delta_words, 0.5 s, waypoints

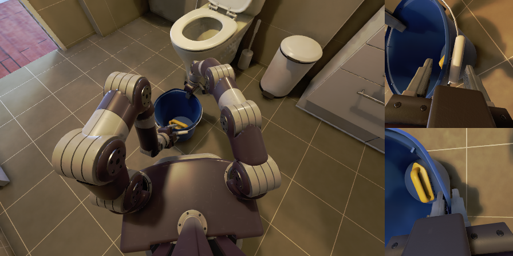R -22 739 598, -22 97 3, 53 10 84, 13. L -90 712 336, 33 70 63, 10 64 -76, 58. Camera 972, 0 89 45, 100 0 0

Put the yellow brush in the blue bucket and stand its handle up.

R right 0 tipaway 0 close 5 L left 1 down 10 away 9
